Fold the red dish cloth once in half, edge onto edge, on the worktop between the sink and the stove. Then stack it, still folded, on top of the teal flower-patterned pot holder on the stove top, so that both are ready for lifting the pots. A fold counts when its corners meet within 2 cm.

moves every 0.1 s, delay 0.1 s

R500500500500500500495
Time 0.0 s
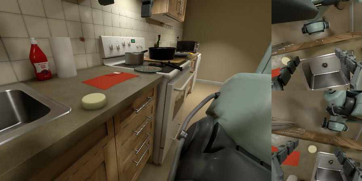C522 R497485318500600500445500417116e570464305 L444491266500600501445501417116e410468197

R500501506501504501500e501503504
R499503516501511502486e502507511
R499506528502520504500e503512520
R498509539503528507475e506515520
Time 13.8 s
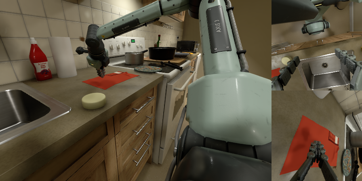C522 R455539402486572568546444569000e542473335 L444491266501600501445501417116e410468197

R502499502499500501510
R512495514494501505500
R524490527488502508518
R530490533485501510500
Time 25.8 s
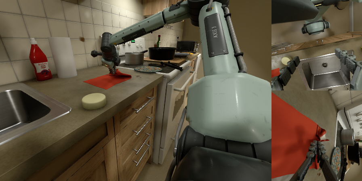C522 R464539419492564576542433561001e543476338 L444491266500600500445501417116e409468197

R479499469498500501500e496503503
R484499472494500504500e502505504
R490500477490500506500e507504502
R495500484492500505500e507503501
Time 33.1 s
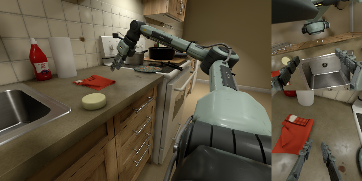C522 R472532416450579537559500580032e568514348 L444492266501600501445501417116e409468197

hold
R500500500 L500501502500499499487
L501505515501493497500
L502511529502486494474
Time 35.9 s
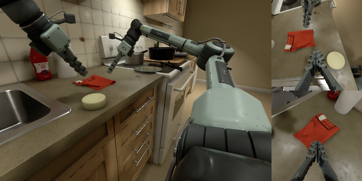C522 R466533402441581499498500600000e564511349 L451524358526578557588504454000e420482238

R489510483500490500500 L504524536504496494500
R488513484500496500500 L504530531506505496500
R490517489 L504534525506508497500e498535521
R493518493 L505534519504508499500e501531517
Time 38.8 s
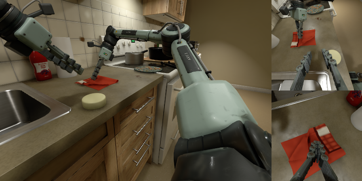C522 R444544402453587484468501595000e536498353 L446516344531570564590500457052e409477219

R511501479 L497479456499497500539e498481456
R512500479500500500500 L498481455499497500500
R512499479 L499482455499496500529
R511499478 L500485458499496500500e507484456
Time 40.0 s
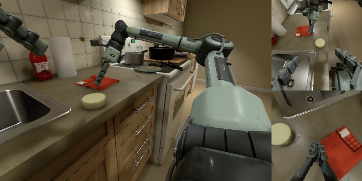C522 R458539376451586487473499596000e562507349 L445502309524571567594500466116e412464185

R504485521499517502510
R505490527499517504500
R505494529500518504512e504508501
R504497528500518504500
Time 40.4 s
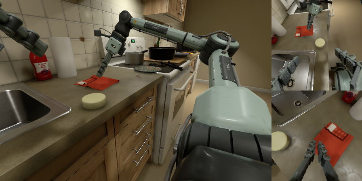C522 R460531385446584501502500600013e565507347 L445502309524571566594500466116e412464185

R503499527501518503511 L500500500
R503500527501518503500
R503500527501519504507
R504502528502519504500
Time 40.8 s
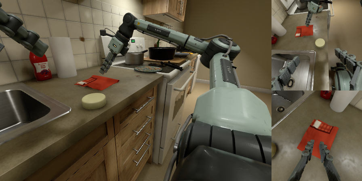C522 R462530397444581517529500596022e566509347 L445502309524571567594500466116e412464185

R503503527502518503507
R502503525502516503500
R502503522502514502500
R502503515502510501500
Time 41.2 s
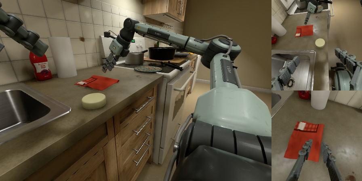C522 R463531408446578532551500586032e566509347 L445502309524571567594500466116e412464185

R501502508501506501500
R500501503
hold
hold
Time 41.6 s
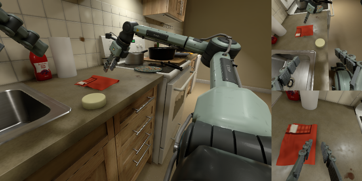C522 R463532412449577538560500580032e566508347 L445502309524571567594500466116e412464185

R485500496499507498506
R468500492497513496511
R458500489496514495500e452451497
R455502490496512495511e445460497
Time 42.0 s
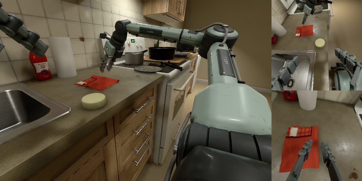C522 R457532411455579541567500574034e559497346 L445502309524571566594500466116e412464185

R455505492496508495500e444471497
R457507493496504496500
R463510496497502498500
R470513498498500499500
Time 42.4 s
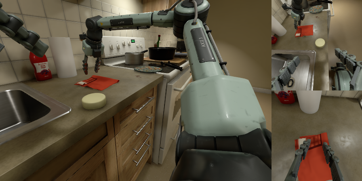C522 R436535407468585541577498564045e530483345 L445502309524571567594500466116e412464185

R480510498498499499500
R489505499
hold
R499500500
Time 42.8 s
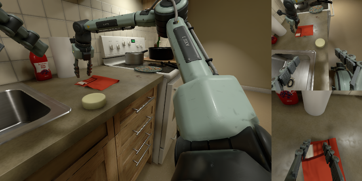C522 R428539407469587539577499564045e524483346 L445502309524571567594500466116e412464185

hold
hold
R498508502500499500500
R496516503500498500500
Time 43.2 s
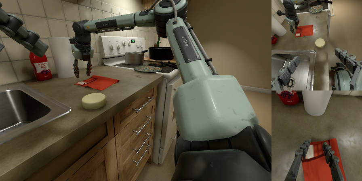C522 R428540407468587539576499565045e523484346 L445502309524571567594500466116e412464185

R497517502
R499513501500499500507
R499507502500495500500
R500505504500492500511
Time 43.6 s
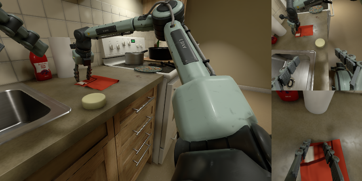C522 R427545408467586538574499567045e523486347 L445502309524571567594500466116e412464185

R501505506500491500500
R502505506500491500510
R501504504
R501502501
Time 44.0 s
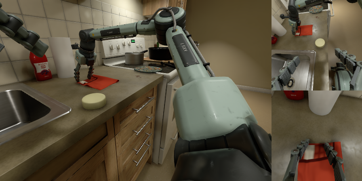C522 R427545410462586534565499576059e525489349 L445502309524571567594500466116e412464185

R501494500
R504484499500499499492
R515475499501499501500
R528474500502499504485e535502500
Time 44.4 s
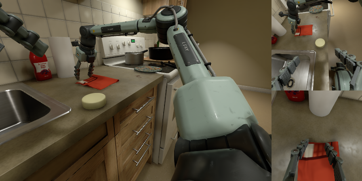C522 R430539409462586534565499576059e529487348 L445502309524571566594500466116e412464185

R537482503503499506500
R541491504503499506479
R543497504503498505500
R543499504504497505489
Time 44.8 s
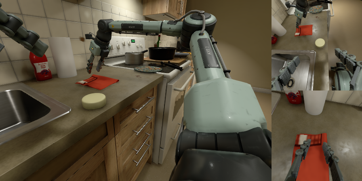C522 R448533411453580538563500578038e551495348 L445502309524571566594500466116e412464185

R540501504503497504500
R534502504502498503500
R523502503502499501500
R513501501501499500500
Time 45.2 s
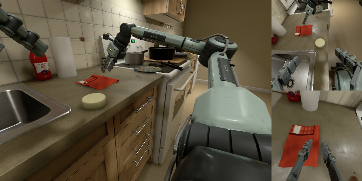C522 R462533412447575540560500580033e566510348 L445502309524571566594500466116e412464185

hold
hold
R500501501
hold
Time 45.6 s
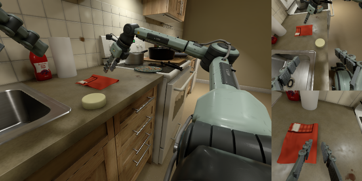C522 R464533412447575539560500580033e567512348 L445502309524571567594500466116e412464185

R500500500
hold
R497504503500498500500
R491513508501493501500
R488520510501492501500
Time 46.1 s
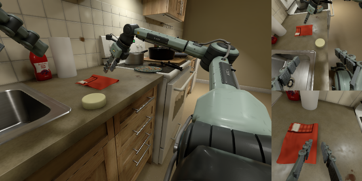C522 R463534413447576539559500581033e566511348 L445502309524571567594500466116e412464185

R490522509500495501500
R493519506500497501500
R495515503
R497510502
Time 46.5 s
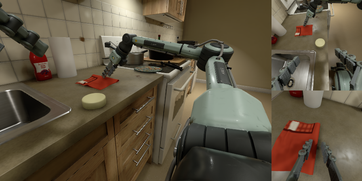C522 R458544417443575534551500586033e563512350 L445502309524571567594500466116e412464185

hold
hold
R500503500500500500489
hold
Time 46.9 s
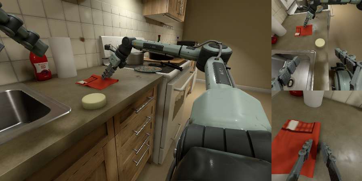C522 R458545417442574534551500586033e563512350 L445502309524571567594500466116e412464185

hold
R500504501
hold
hold
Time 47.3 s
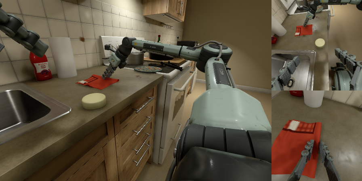C522 R458545417442574534551500586022e564512350 L445502309524571567594500466116e412464186

R501503501500501499489
hold
R500504500500500499500
R500503500500500499497
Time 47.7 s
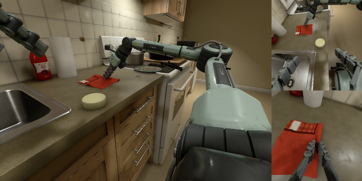C522 R458545417442574535551500586011e564512350 L445502309524571567594500466116e412464185

R500503500499500499494
R501503501499500499504
R501503501
hold
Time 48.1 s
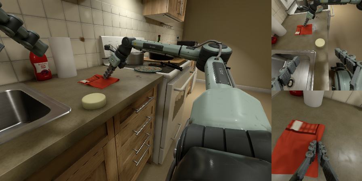C522 R458545417442574534551500586005e563512350 L445502309524571567594500466116e412464185

R501503500500500500495
hold
R500503500500500499500
hold
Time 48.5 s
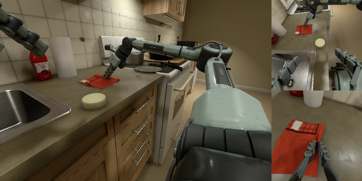C522 R458545417442574534551500586008e564512350 L445502309524571567594500466116e412464185

hold
hold
R501500501500500499500
R503489504504500497500e500497499
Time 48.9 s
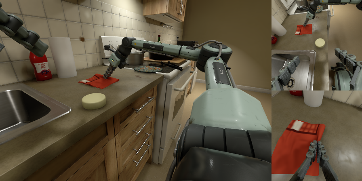C522 R458545417442574534551500586002e563512350 L445502309524571567594500466116e412464185

R505475507509500495500e498490498
R506465510511500494500e495482497
R508463513510501494500e494480496
R512470521508501495500e494485497
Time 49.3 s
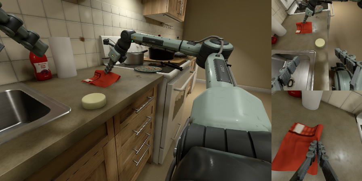C522 R460534421448573543550485585002e562505349 L445502309524571567594500466116e412464185

R516479527506500497500
R511490519
hold
hold
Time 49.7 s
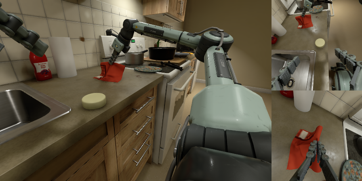C522 R465526429451573548550478584002e560503348 L445502309524571566594500466116e412464185

hold
hold
hold
hold
